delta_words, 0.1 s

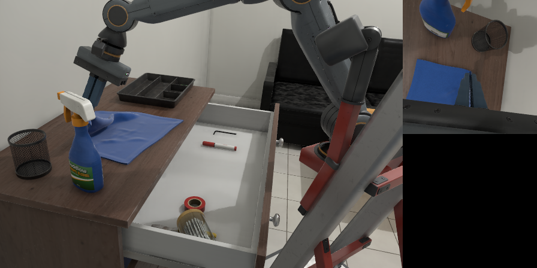R -291 362 794, -38 92 -12, -90 -34 26, 4. Camera 628, 2 45 89, 100 -5 0

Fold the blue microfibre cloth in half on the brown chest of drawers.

R right 20 down 8 near 10 tipaway 3 ccw 9 tipleft 1 close 4
